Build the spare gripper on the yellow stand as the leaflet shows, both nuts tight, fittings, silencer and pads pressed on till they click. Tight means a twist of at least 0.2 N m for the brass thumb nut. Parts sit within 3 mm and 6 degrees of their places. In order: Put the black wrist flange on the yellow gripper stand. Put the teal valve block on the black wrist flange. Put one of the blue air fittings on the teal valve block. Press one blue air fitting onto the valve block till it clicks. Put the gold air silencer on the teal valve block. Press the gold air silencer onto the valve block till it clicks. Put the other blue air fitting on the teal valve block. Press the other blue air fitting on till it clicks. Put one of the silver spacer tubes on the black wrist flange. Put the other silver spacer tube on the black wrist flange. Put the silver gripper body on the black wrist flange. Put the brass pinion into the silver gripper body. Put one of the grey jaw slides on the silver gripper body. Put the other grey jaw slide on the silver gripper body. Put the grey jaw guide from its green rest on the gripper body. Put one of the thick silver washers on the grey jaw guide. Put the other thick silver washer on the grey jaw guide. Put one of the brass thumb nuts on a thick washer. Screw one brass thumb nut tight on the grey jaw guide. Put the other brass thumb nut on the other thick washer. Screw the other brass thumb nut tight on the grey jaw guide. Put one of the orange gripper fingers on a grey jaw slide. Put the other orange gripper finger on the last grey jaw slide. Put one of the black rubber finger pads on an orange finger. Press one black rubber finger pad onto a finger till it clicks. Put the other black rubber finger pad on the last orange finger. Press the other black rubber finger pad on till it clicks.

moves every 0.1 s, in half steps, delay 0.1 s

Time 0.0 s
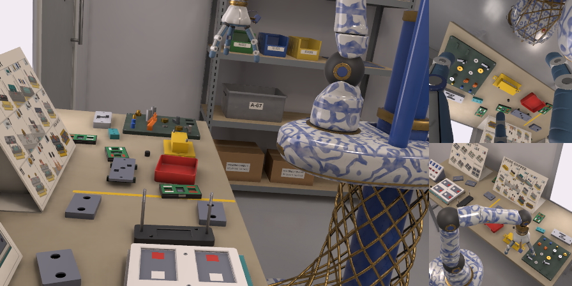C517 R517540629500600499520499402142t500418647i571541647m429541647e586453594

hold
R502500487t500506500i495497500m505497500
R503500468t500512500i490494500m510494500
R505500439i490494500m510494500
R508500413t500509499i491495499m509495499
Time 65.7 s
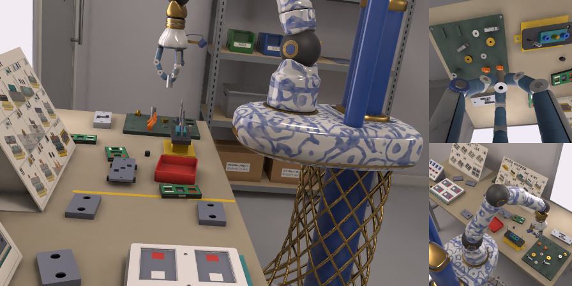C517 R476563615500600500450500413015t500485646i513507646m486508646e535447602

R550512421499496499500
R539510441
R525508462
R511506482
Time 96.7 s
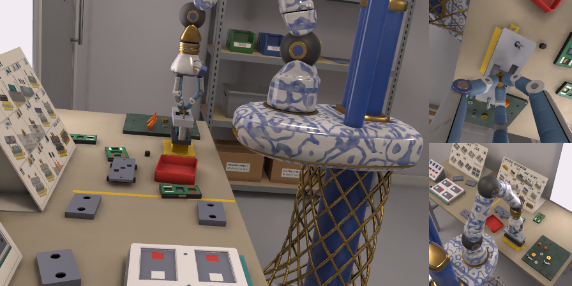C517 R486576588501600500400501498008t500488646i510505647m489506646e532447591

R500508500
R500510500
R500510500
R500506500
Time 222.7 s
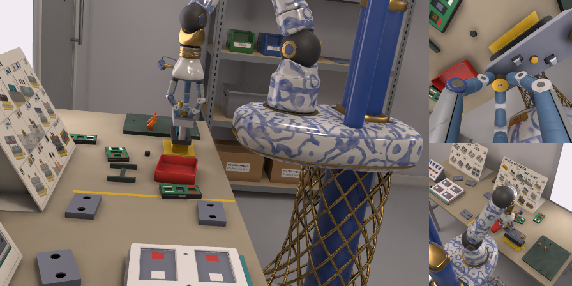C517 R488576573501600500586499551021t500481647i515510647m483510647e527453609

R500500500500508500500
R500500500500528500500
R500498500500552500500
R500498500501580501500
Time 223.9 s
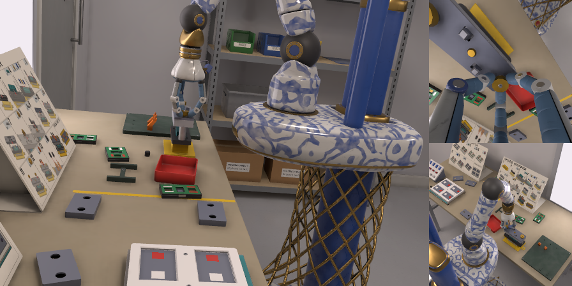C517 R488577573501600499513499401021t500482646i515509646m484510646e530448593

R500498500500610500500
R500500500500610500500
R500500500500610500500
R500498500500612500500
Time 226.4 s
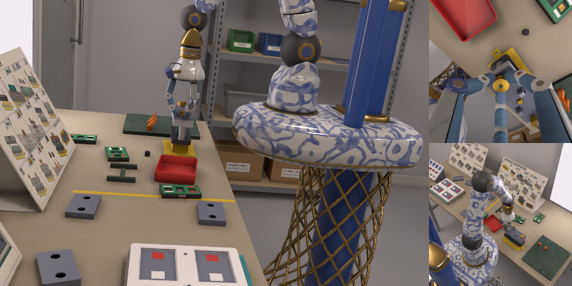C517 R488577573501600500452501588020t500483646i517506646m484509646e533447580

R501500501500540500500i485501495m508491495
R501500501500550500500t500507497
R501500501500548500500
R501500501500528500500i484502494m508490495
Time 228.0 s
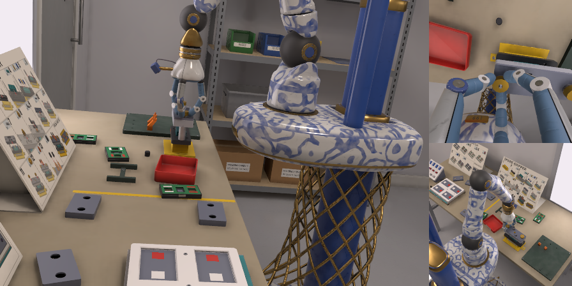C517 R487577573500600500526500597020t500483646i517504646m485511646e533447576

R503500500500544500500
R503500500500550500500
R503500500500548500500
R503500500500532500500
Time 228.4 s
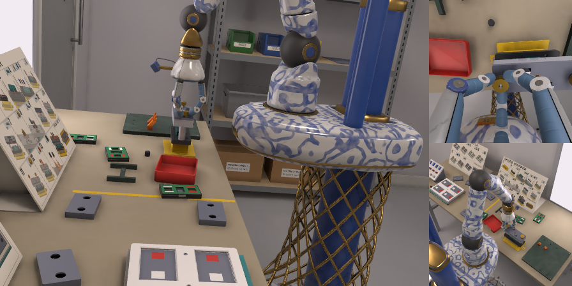C517 R487577573500600500553500585020t500483646i517503646m486512646e533447575

hold
hold
Rt501509496m503486495
Rt501507497i491498496m505493497
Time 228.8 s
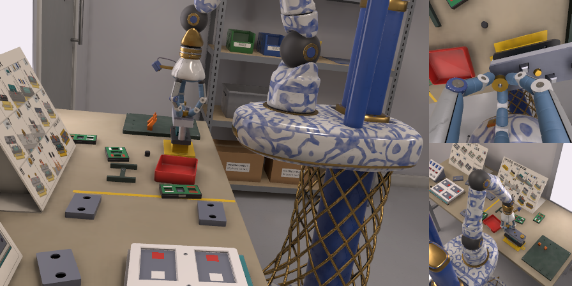C517 R488577573500600500560500580020t500481647i515509647m488513646e534447575

Rt500502499i497500499m501496499
Rt500499500i501500500m499500500
Rt500498500i501501500m498500500
Rt500498500i501501500m497500500
Rt500498500i501501500m497500500
Rt500496500i504503500m495501500
Rm495500501
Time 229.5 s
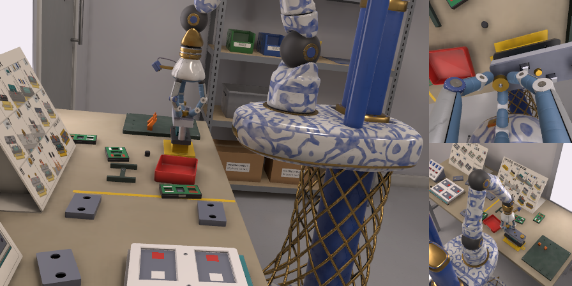C517 R488577573500600500560500580027t500478647i518511647m484513646e534447575

Ri503502500
Rm497499501
R500496500
R500482500
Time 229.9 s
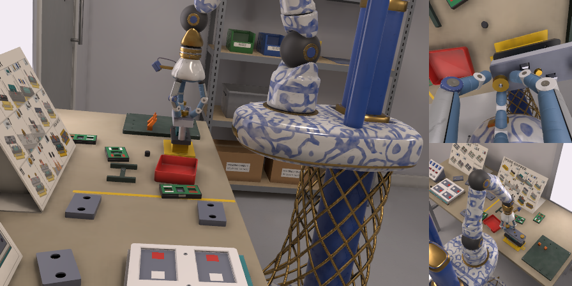C517 R488577573500600500561500580033t500475647i521513647m480513647e534447575

R498468504500496500500t500503500i497498500m502498500
R490460525500480500500t500504499i495497498m504497498
R480460550500462500500t500513495i483490492m516490492
R470476572501442499500t500501500i499499500m501499500
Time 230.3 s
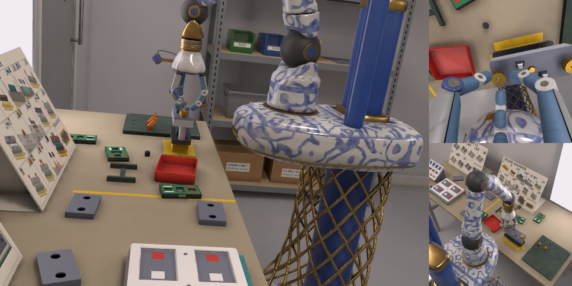C517 R485568579500600500547500588021t500480645i515509645m484509645e539444579

R464494586501428499500t500508497i490494496m510494496
R461500591500422500500t500496503i507504504m494504504
R461500594500422500500
R462500593501424501500i507504503
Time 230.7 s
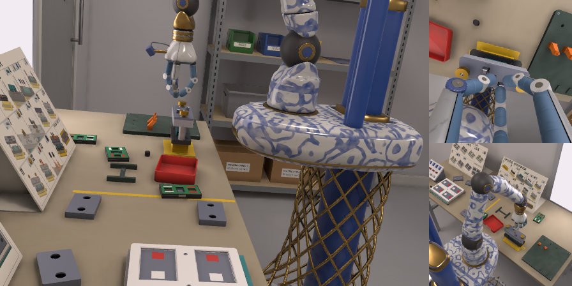C517 R478568595501600499500501600014t500483645i512507645m488507644e532447584

R461506591501426501500
R462518590501436501500
R464530586501450501500
R466544579501466501500e447534552
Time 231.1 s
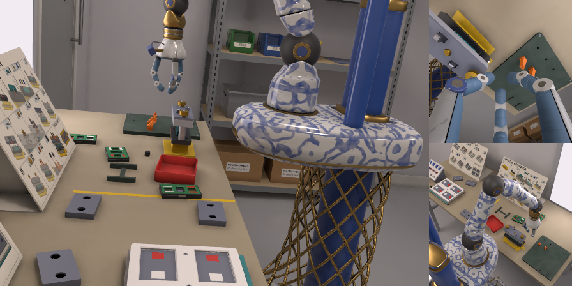C517 R469571615501600499451501587024t500480647i517510647m483510647e521452594

R469554573501478501500
R472562568
R474564561
R480552544501500501500
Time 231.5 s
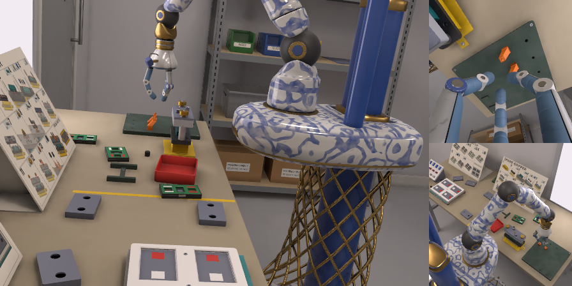C517 R463583631501600499439502579024t500480647i517510647m483510647e510462605

R487534528
R495516512
hold
hold
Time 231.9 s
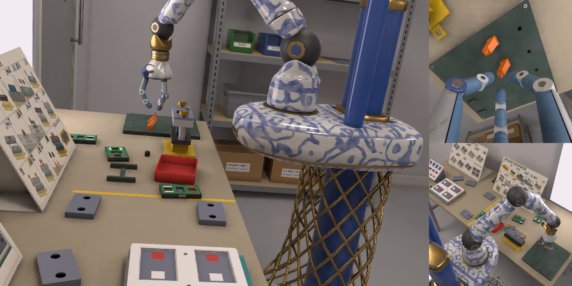C517 R460589637500600499439501579024t500480647i517510647m483510647e506466608

hold
R500512500
R500526500
R499530501
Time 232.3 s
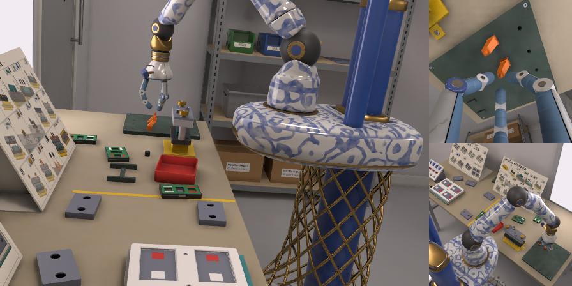C517 R460592637500600499439501579024t500480647i517510647m483510647e505468609

R500530500t500504500i498498500m502498500
R499522499t500506500i496497500m504497500
R499512499
R500504500t500506500i495498500m505498500
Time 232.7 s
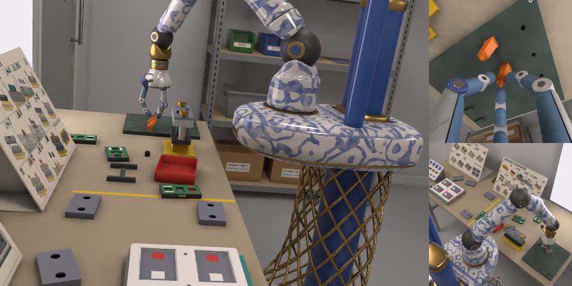C517 R460597637500600499439501579017t500484647i515508647m485508647e503470610

Rt500506500i495498500m505498500
Rt500501500i495498500m500500499
Rt500499499i495497500m499499499
R500498500t500505497i496497497m506496497
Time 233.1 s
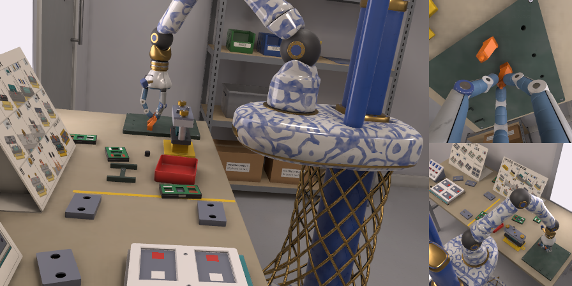C517 R460597637500600499439501579012t500487648i511507647m487509647e503470610

R500482500t500508496i496497496m509495496
R501458499i497498497
R501428499t500507498m507494497
R500406500
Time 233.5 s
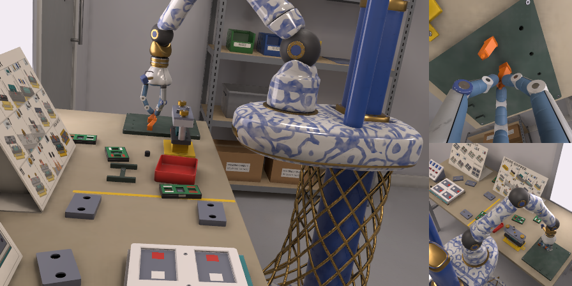C517 R460588637500600499439500579009t500488647i510506646m488509647e507465607

R501396499i495497497m507493496
R505394493t500507496m508492495
R513402475t500508496i494496497m509491495
R522416456500500497500i494497497
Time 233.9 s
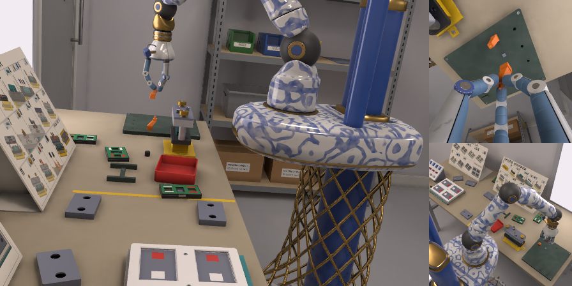C517 R461568635499600499439500579009t500489647i509506646m488509647e519455601

R534440433
R542466412501502499500
R545486406
R547496405
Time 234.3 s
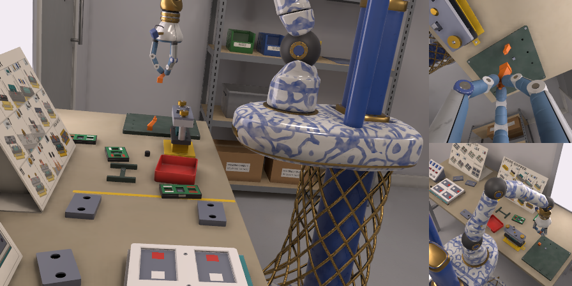C517 R469557619499600501440499580009t500489647i509506646m488508647e532447592

R548502404
R547506402
R545508403
R543510410499502499500i495498498m508490494
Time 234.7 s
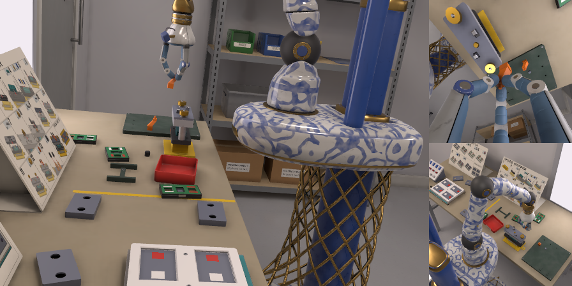C517 R480557598500600501440499580009t500489647i509506646m488508647e543443586

R534512430
R523510453499500499500
R510506478t500507497i497499499m508492495
R503502495i499499499m507492496
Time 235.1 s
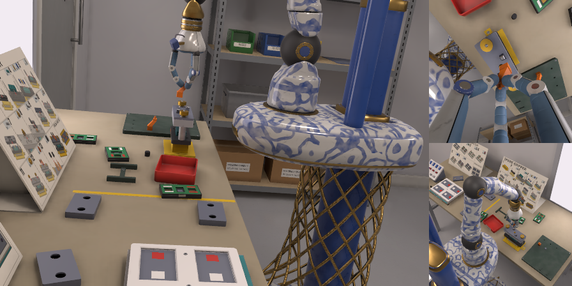C517 R486560585500600501440499580009t500489647i509506646m487508647e547442584

Rt499506497m507493496
Ri499499499
R499502499
R497512497502498496500
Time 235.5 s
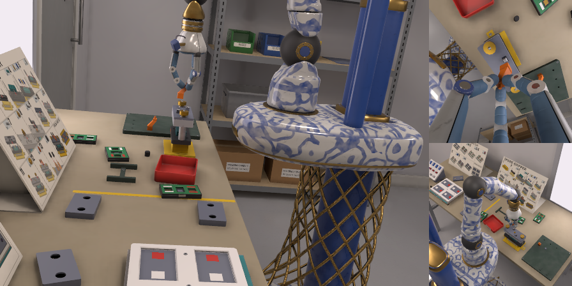C517 R486560584501600501440500580009t500488647i510506646m487508647e546442584

R497522497503496495500
R496526498503496495500
R497524497503496495500
R499520499
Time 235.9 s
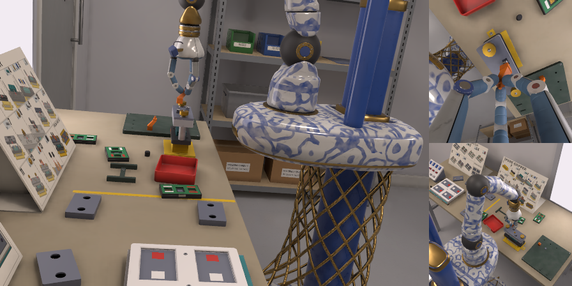C517 R486565584505600503438501579009t500488647i510506646m487508647e539444583

R500514500
R500510500
R500508500
R500506500
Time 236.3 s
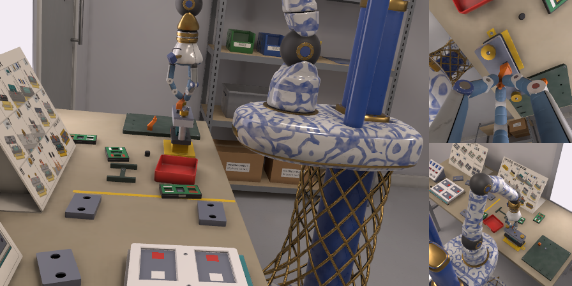C517 R486568584505600504438501578009t500488647i510506646m487508647e537445583

hold
R500502500
hold
hold
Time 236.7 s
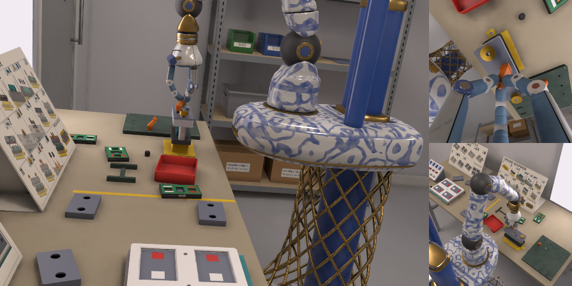C517 R486569584505600504438500578009t500488647i510506646m487508647e536445583

hold
R500504503500502500500
R500508503499502499500
R500508503
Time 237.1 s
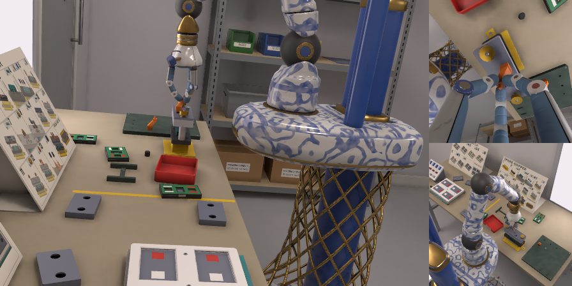C517 R486570584506600503438501579009t500488647i510506646m487508647e535445583

R500506500
hold
hold
hold
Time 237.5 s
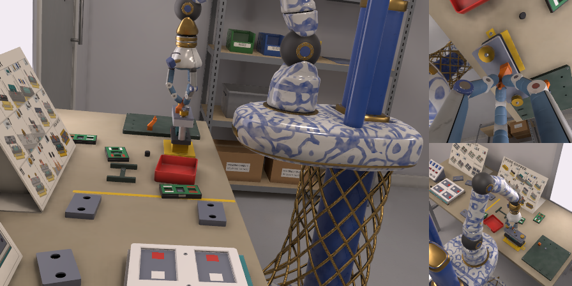C517 R486570584506600503438501579010t500488647i510506646m487508647e535445583

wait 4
R500502500t500503499i499499500m504496498
Rt500499500i499500500m501500500
Ri501501500m499500500
Rt500499500i502501500m499501500
Rt500498500i503502500m498501500
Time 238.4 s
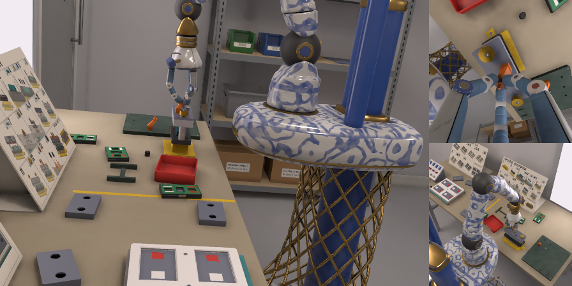C517 R486571584506600503438501579012t500487647i510506646m486509648e535445583

Rt500497499i503502500m497501499
Rt500493499i506503500m495502499
Rm497501499
Rt500496500i504502501
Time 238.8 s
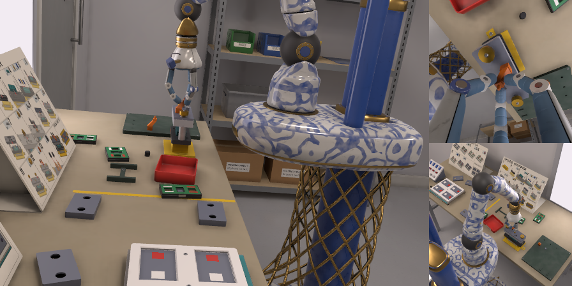C517 R486571584506600503438501579020t500482647i514509646m483510647e534445583

Rt500499500
R501488501
R501470501
R492458515500508500500
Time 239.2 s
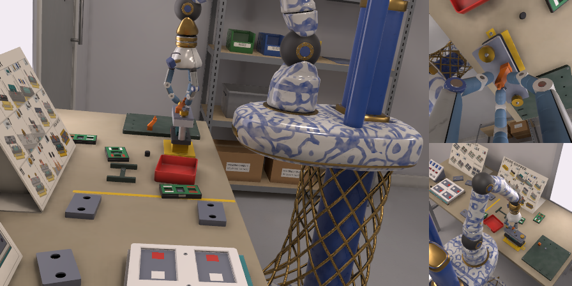C517 R486568584506600503438501579025t500480647i517510647m482511647e537445583

R475456541500520503500
R462468566498532504500
R454488584498540504500
R449512591500540506500
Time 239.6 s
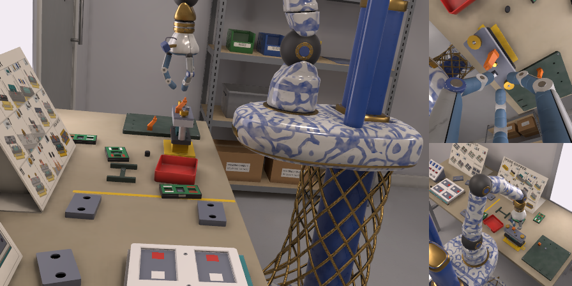C517 R480561595504600501454501589025t500480647i517510647m482510647e537445586

R451534586500532506500
R456552577498524504500
R459568566500514503500
R464582559501506504500m501499500e427546541
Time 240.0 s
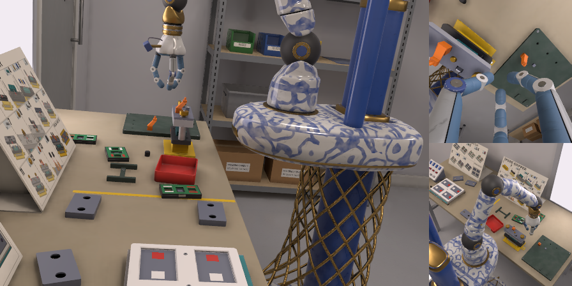C517 R468572614502600499476502597025t500480647i517510647m482511647e521452593

R470588554e432552544
R476574543501500501500e444548536
R483554529
R489534515
